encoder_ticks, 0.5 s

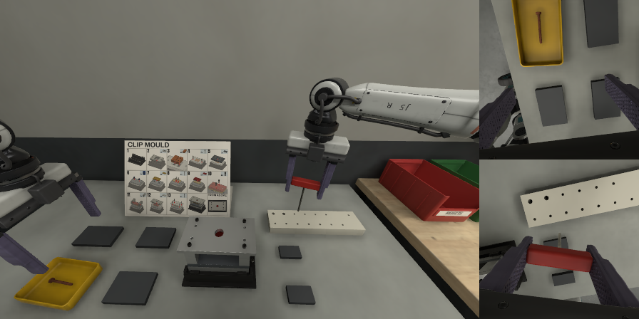R joints 112 35 -103 85 -72 92 -109, 509 -189 213, 0 0 -100, -38 -93 0, 75. L joints 103 77 -90 109 -83 101 -60, 395 397 177, 0 0 -100, 100 -4 0, 128. Torso joints 394. Base. Camera 160 -1 526, 86 -1 -51, -1 -100 0
3327,2442,879,3016,1232,3096,807,75,3214,2928,1027,3292,1101,3193,1370,128,394,0,0,2048

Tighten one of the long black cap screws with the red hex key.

3342,2281,959,2989,1271,3134,581,65,3213,2929,1026,3293,1100,3190,1369,128,395,0,0,2048
